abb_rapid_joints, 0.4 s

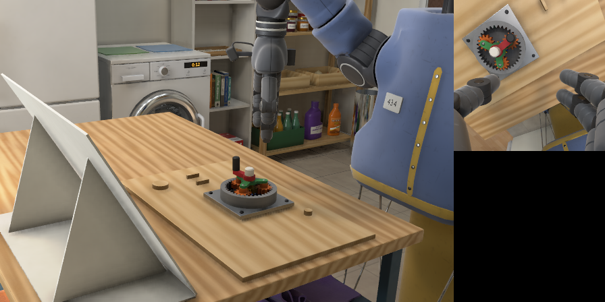R joints 140 21 -113 121 -62 38 -48, 575 0 153, 0 0 -100, -54 -84 0, 80, tips 0 -52 177, 15 50 178, -15 50 178. Torso joints 481. Camera 1212 891 450, -50 -81 -31, -86 51 3
MoveAbsJ [140.0,20.7,-113.5,120.7,-62.2,37.6,-47.7], vmax, fine, tool0;
g_MoveTo 79.8;
Set_thumb [0.0,-51.9,176.7];
Set_index [15.2,50.4,177.7];
Set_middle [-15.2,50.4,178.1];
Set_torso [480.7];

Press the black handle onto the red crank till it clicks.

Stop;
